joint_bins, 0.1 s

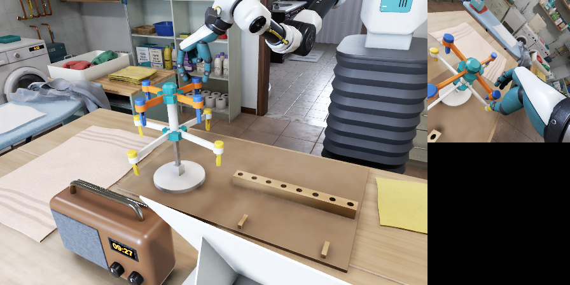R joints 58 12 57 -31 -103 64, 589 -440 289, -1 -1 -100, 11 -99 1, 38, tips 15 20 125, 24 73 126, 6 73 125, -10 41 64, -21 39 58. Torso joints 463. Base. Camera 1300 1 553, -76 -42 -49, -47 88 -4

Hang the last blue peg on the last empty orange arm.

129 128 128 128 127 127 101 128 128 128 128 128 128 128 128 128 128 128 129 128 128 128 128 128 128 128
